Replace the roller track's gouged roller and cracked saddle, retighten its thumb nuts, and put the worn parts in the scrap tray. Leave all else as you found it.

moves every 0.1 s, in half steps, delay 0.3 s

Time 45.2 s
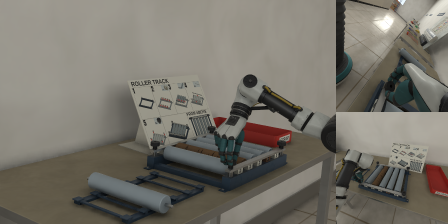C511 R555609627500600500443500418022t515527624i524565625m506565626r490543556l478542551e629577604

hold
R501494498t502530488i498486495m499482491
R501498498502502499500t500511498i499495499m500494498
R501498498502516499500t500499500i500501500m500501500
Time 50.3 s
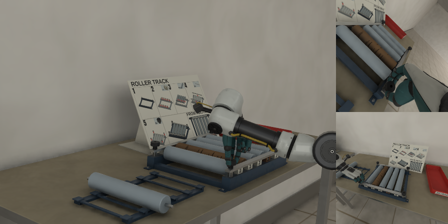C511 R555609627500600500546500589023t515527624i524565625m506565625r490540561l479539555e611581566

R501496498500466500500t504533487i497485495m499483493
R501496498500460500500t504536484i497483494m499481491r500501498
R501496498500458500500t504538483i497482493m499480491l500501499
R499496498500456500500r500501499
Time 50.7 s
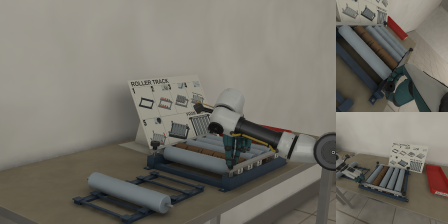C511 R555609627500600500540500592023t515527624i524565625m507565625r490541559l479539553e612581565

R499494498500456500500r500501499
R499494498501456502500t504538483l500501499
R499494498501456502500
R499494498501456502500
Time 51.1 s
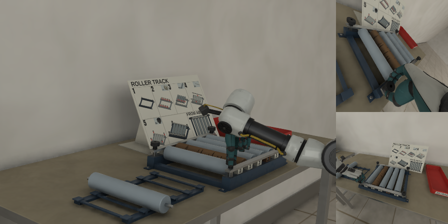C511 R555609627500600500514500599022t516527624i525565625m508565625r490542557l479541552e617585563

R499494498500458500500t505540481i496481493m497479490
R499494496500458500500
R499494496500458500500
R501494498501456502500t502533486i498484494m501484492r499501499
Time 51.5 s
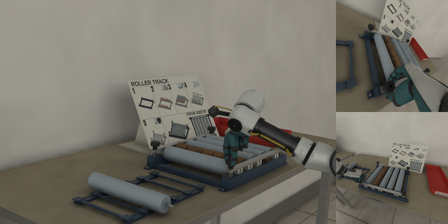C511 R555609627500600500485500599022t516527624i525564625m508565625r490543556l478542551e623588562

R501494498501456502500t501528490i498486496m501486494
R501494498500458500500t500528490
R499494498500458500500m500486494
R499494498500458500500i498485495
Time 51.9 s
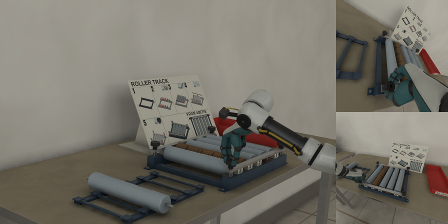C511 R555609627500600500458500591022t518527624i523565625m505563625r490543556l478542551e628590564

R501494498500456500500t500529489
R501494498500456500500
R501494496500456500500
R501492496500458500500t500533487i498484494m499484493
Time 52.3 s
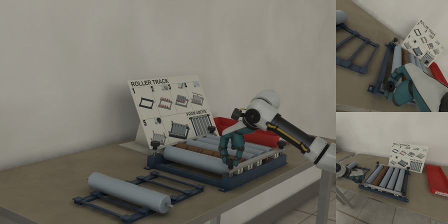C511 R555609627500600500434500575023t517527624i523565625m506564625r490543556l478542551e632591568

R501492498500458500500t500531488m499485493
R501492498498458501500t500532487m500484492
R501492498499456502500t501536484i498482493m500482491
R501492498501456502500t502539482i498480493m500480491
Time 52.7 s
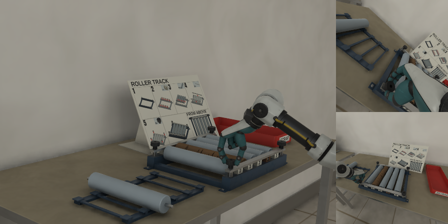C511 R555609627501600500415500553023t517527624i523565625m506564626r490543556l478542551e637592575

R501492498500456500500
R501492498500458500500t502539482m500480490
R501492498500458500500
R501492498500458500500
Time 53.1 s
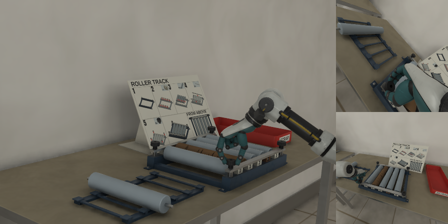C511 R555609627500600500404500528022t516527624i524565625m505564625r490543556l478542551e641591583

R501492498500456500500
R501492498498456501500
R501492498498458501500
R501492498500458500500
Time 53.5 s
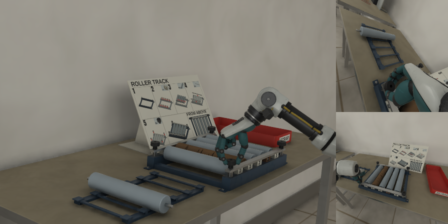C511 R555609627500600501400500500022t516528624i525565625m505564626r490543556l478542551e642589591

R501490498500458500500
R501490498500456500500
R501490498500458500500
R501490498500458500500
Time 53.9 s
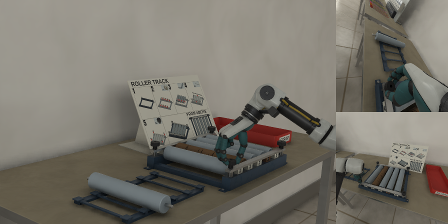C511 R555609627500600500404500472022t516527624i525565625m505564626r490543556l478542551e642586598

R501490498500458500500
R501490498500456500500
R501490498500456500500
R501490498500456500500
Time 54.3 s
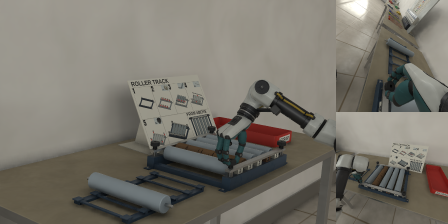C511 R555609627500600500416500446022t516528624i525565625m505564626r490543556l478542551e638582602

R501490498500458500500
R501490498500462500500
R501490498500470500500
R501490498502480499500t502538482i496480492
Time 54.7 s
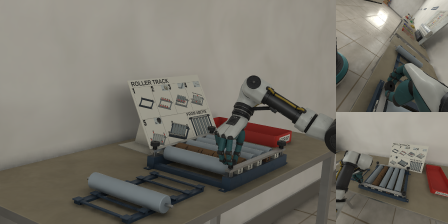C511 R555609627500600500435500424022t515528624i525565625m505564626r490543556l478542551e632578604

R501490498502490499500
hold
hold
R501494498500500500500t501530489i498484495m501484493
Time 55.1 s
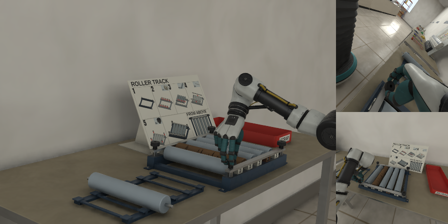C511 R555609627500600500452500412022t515528624i524565625m505564626r490543556l478542551e626575605

R501498498500502500500t500511497i499495498m501494498
R501498498500516500500t500499500i500501500m500501500
R501498498500534500500t500497500i499503500m499503500
R501500498500556500500t500496500i500505500m499505500
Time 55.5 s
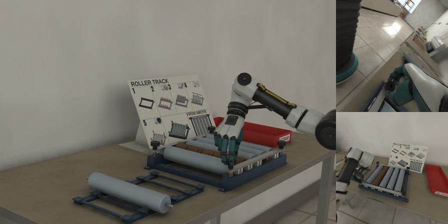C511 R555609627500600500454500411022t515527624i524565625m505564626r490543556l478542551e626575605

R501500498500574500500t500488500i499514500m500513499r500498504l500499504
R503500497500584500500t500490500m501511499l500499503
R503496495500586500500t500494500i500506500r500498507l501498505
R501496496500586500500m501501500r500500504l500500503
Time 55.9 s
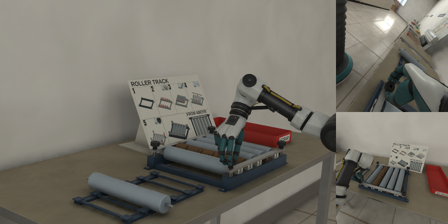C511 R555609627500600500437500422029t515524624i524569625m505568626r490543556l478542551e631578604

R501498496500586500500t500501500i500498500r500500504l500501503
R501498496502586499500l500500502
R499498498502586499500r500500502
R499498498502588499500r500500502
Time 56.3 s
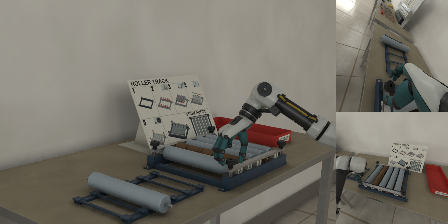C511 R555609627500600500406500467049t515515624i524579625m506578625r490541562l478540556e641585599

R499498498500586500500l500500501
R501498496500586500500r500499501
R499498496501586498500l501500501
R499498496501586498500
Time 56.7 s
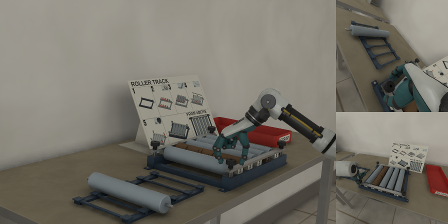C511 R555609628500600500403500524047t515516624i523578625m506578625r490541565l478540558e641591585

R499498496501586498500l501499501
R499500496499586498500
R499498496499586498500
R499498496499586498500
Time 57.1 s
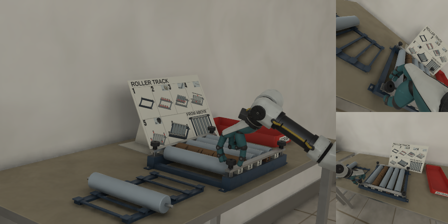C511 R555608627499600500431500572047t515516624i523578625m506578625r490540566l479540559e633592570

R499498496501586498500
R499498498501586498500
R499498498499584498500
R501496498500572500500
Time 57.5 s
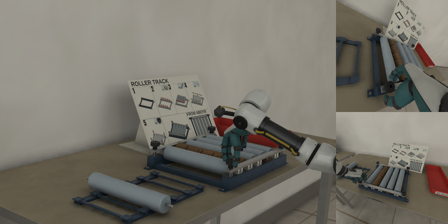C511 R555609627499600499481500598047t515516624i523578625m506578625r490540566l479539559e624588563

R501496498500554500500
R501496498500530500500
hold
hold
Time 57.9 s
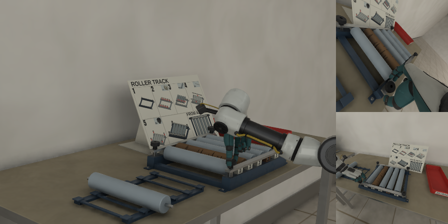C511 R555609627500600500534500594047t515516624i523578625m506578625r490540566l479539559e614582565

hold
Rt500505500i500495500m500495500
hold
Ri500495500m500495500
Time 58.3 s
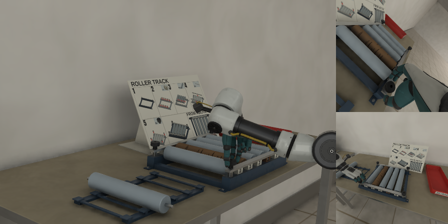C511 R555609627500600500546500589047t515516624i523578625m506578625r490540566l479539559e611580566

Rt500504500i500495500m500495500
Rt500504500i500495500m500495500
Rt500504500i500495500m500495500
Rt500504500i500495500m500495500
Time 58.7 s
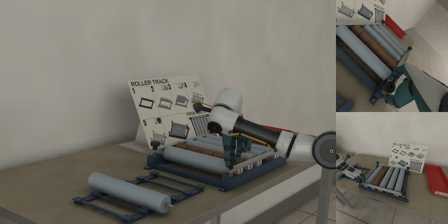C511 R555609627500600500546500589037t515520624i523573625m506572625r490540566l479539559e611580566

Rt500504500i500495500m500495500
Rt499500500i500495500m500499500
Rt500508498i500496499m500496498
Rt502524492i499489496m500489495r500500498l500500498
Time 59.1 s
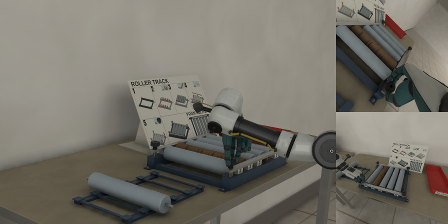C511 R555609627500600500546500589027t515524625i524567626m506567626r490540566l479539559e611580566

Rt504536485i497483493m499483492r500500497
Rt503529489i498486495m499486494l501500497
Rt503528490r500500497
Ri498485495r500500497l501501498
Rl500500498
Rr500500497l500500498
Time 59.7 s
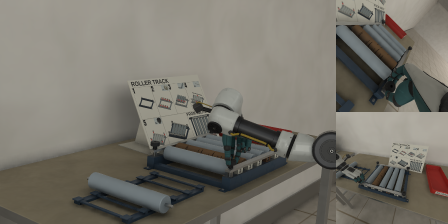C511 R555609627500600500546500589022t515527624i524565625m506565625r490540564l479539557e611580566

hold
R501496498500492500500r500501497l500501498
R501496498500484500500
R501494498502472499500
R501494498502464499500r500501498l500501498
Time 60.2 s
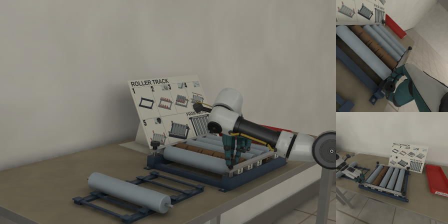C511 R555609627500600500546500589022t515527624i524564625m505565625r490540560l479539554e611580566

R501494498500458500500
R501494498500456500500
R501494498500456500500t502528490m500487495r500502499
R501494498501456502500
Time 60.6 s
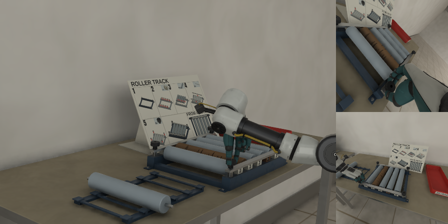C511 R555609627500600500532500595022t516527624i524565625m505565625r490541557l478541552e614583564

R501494498501458502500t501530489i497484495m500486495
R501494498500456500500t501528490i497485495m500487495
R501494498502458499500
R501494498500458500500t501530489i498484494m500486494
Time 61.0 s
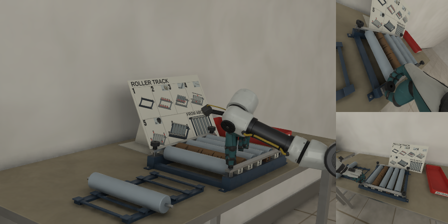C511 R555609627500600500503500600022t516527624i524565625m505565625r490543556l478541551e619586563

R501494498501458502500t502534486i498482493m500484493
R501494498500456500500t502537483i497480492m500482491
R501494498500456500500m500482492
R501494498500456500500t503539482i496479492m499481491
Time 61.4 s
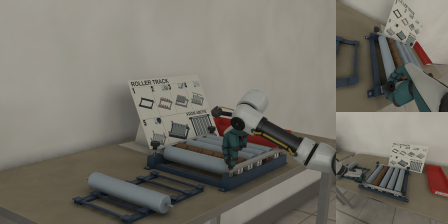C511 R555609627500600500475500597023t516527624i524565625m505565625r490543556l478541551e624588563

R501494498501456502500m499481491
R501494498501458502500
R502494499500458500500
R502492499500458500500
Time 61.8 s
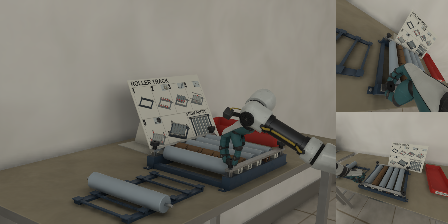C511 R555609627501600500449500586022t516527624i524564625m506565625r490543556l478541551e629590565

R502492499500456500500
R502492499500456500500
R502492499500458500500
R502492499500458500500
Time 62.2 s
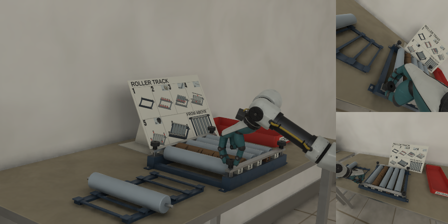C511 R555609627500600500427500568022t516527624i523565625m505564625r490543556l478541551e634592570

R502492499500458500500
R502492499500456500500
R502492499498456501500t501538482
R502492499498458501500
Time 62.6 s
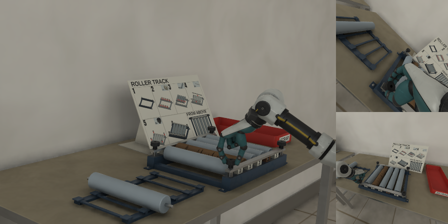C511 R555609627500600500410500545022t516527624i523565625m505564625r490543556l478541551e638592578

R502492499500458500500
R502492499500458500500
R502492499500458500500
R500490500500456500500
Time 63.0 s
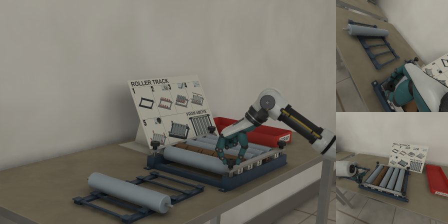C511 R555609627500600500401500517022t516528624i523565625m505564625r490543556l478541551e642590586

R500490500500456500500
R500490500500456500500
R500490500498458501500
R500490500500458500500
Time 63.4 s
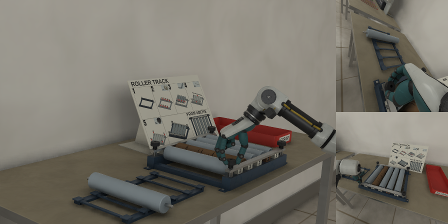C511 R555609627500600500401500489022t515528624i523565625m505565625r490543556l478541551e643588594

R500490500500458500500
R500490500500456500500
R500490500500458500500
R500490500500458500500
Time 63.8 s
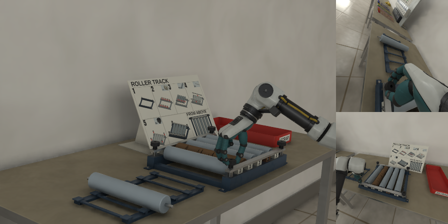C511 R555609627500600500408500461022t515528624i523565625m505565625r490543556l478541551e641584600

R500490500500458500500
R500488500500456500500
R499488498500456500500t501538483
R499490498500458500500
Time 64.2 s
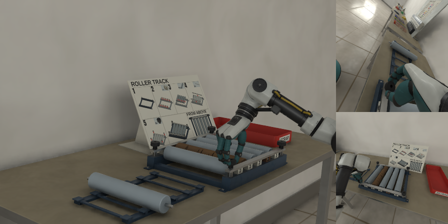C511 R555609627500600500422500437022t515528624i523565625m505565625r490543556l478541551e636581603

R499490498500466500500
R499488498500474500500
R499488498499484498500
hold
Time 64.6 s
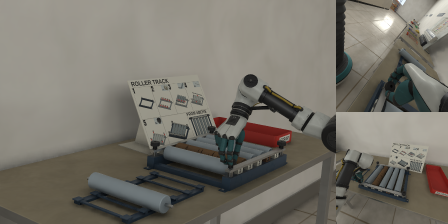C511 R555608627500600500443500418022t515528624i523565625m505565625r490543556l478541551e630577605

hold
hold
R499494498t500520494i499489497m501490496
R499496498502504501500t501500500i500500501m500499500
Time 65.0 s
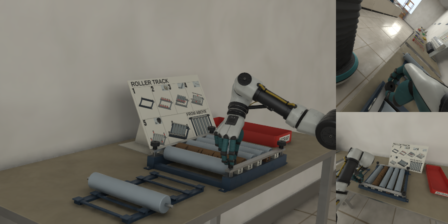C511 R555608627500600499454499411022t514528624i523565625m505565625r490543556l478541551e626575605

R499498498502516499500t500498500i500502500m500502500
R499498498500534500500t500497500i499504500m499504500
R502498499500556500500t500491499i499510499m500510499r500499502l500499501
R501498498500574500500t500488500i500514499m501511500r500497503l501498505
R503498497500584500500t500492500i501509499r500498506l500499504
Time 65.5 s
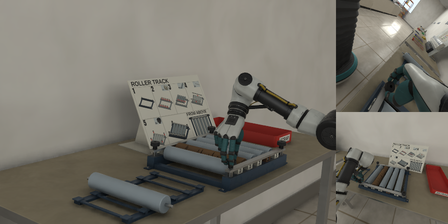C511 R555608627500600500451500413026t515525624i524566626m505566626r490543556l478541551e627576605

R503498495500586500500t500498500i501503500r500499504l500499503
R503498495500586500500t500501500i500499500l500500502
R501498496500586500500r500500502
R499498498500586500500i500499500l501500502
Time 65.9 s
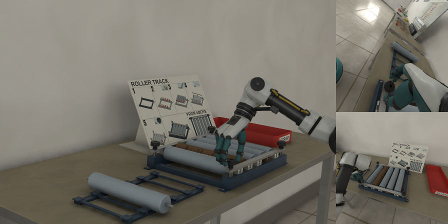C511 R555608627500600500419500442048t515515624i523579625m505577625r490540559l478540554e637581603

R499498498502588499500r500500502
R499498498502586499500r500500502l500500502
R501498496502586499500r500500502l500500502
R501498496500586500500r500500502
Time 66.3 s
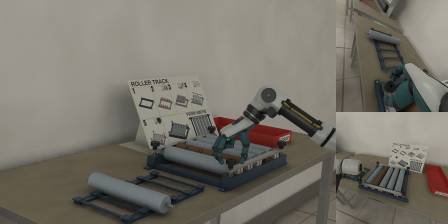C511 R555608627500600499400500495047t515515624i523578625m506578625r490540563l478539557e643588593

R501498496499586498500
R499498498501586498500
R499498496501588498500
R499500496501586498500
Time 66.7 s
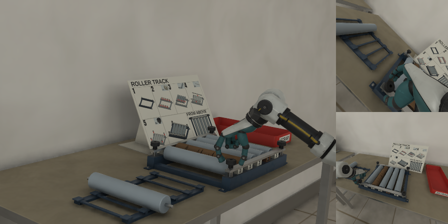C511 R555608627499600500413499550047t515515624i524578625m506578625r490540565l479539559e638592577

R499498496499586498500
R499498496499586498500
R499498496499586498500
R499498498501588498500
